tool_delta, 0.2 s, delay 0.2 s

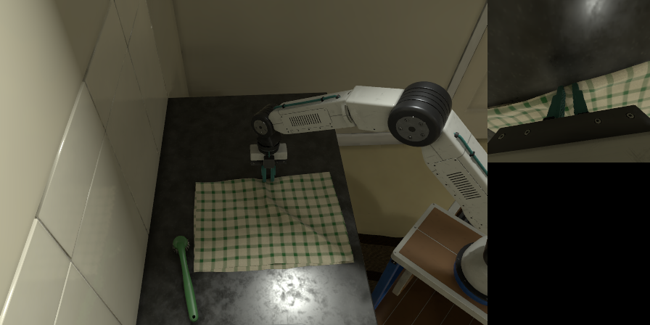R 48 1081 821, 1 98 -18, 100 0 2, 15. Camera 1096, -2 77 63, 100 3 0

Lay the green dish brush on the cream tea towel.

R495497485500504500500
